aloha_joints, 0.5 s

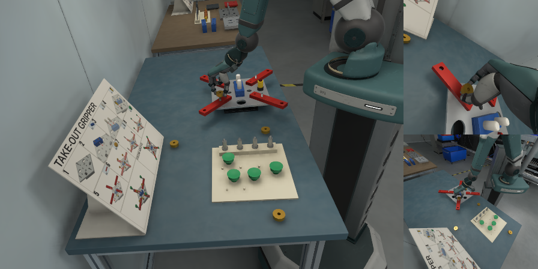R joints 78 29 137 -22 0, 165 -420 108, 0 0 -100, 21 -98 0, 14, tips 15 25 125, 15 64 126, 6 44 63. Torso joints 708. Base. Camera 860 271 642, -52 -62 -59, -71 70 -11
[1.360, 0.503, 2.389, -0.392, -0.004, 0.15, 0.015, 0.025, 0.125, 0.015, 0.064, 0.126, 0.006, 0.044, 0.063, 0.708, 0.000, 0.000, 0.000]

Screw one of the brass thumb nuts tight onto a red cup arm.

[1.361, 0.545, 2.375, -0.420, -0.005, 0.00, 0.016, 0.039, 0.121, 0.017, 0.050, 0.122, 0.006, 0.044, 0.063, 0.708, 0.000, 0.000, 0.000]
